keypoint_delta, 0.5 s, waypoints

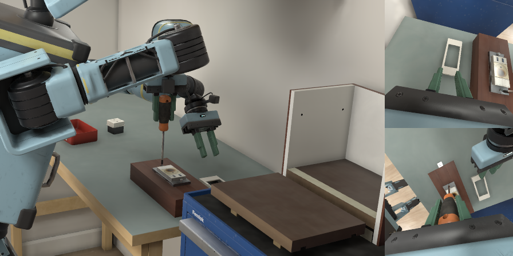R -53 518 1700, 0 100 -1, 96 0 29, 33. L 83 641 1763, 32 77 -56, -87 0 -49, 30. Base. Camera 728, 2 31 95, 100 -5 0

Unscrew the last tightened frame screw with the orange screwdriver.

R504500499536500532460501469 L500501500499501500499501500
